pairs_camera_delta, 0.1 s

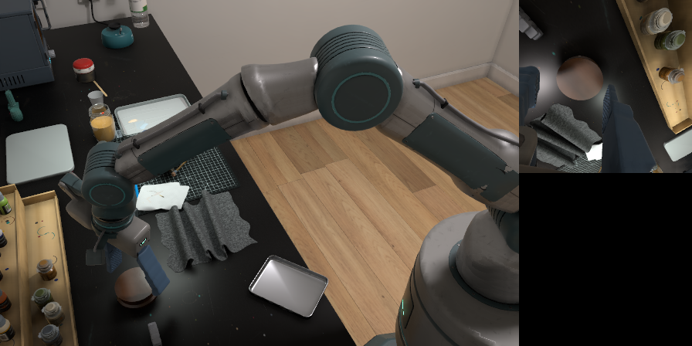R -266 171 872, -18 67 72, -87 -45 21, 90. Camera 760, 0 -75 -66

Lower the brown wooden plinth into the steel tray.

position x=+0 y=+2 z=+2
